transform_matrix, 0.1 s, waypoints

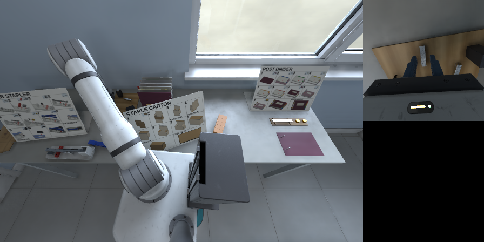R 456 -462 48, 0 0 -100, 0 -100 0, 30. Base. Head -85 58. Camera -70 81 793, 5 -53 -85, -100 -9 0
matrix: 1.000 0.005 0.004 0.456 0.005 -1.000 0.000 -0.462 0.004 0.000 -1.000 0.048; gripper: 0.030
base: 0.000 0.000 0.000
head: -1.483 1.011

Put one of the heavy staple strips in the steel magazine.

matrix: 1.000 0.004 0.005 0.457 0.004 -1.000 -0.002 -0.462 0.005 0.003 -1.000 0.042
head: -1.471 1.013
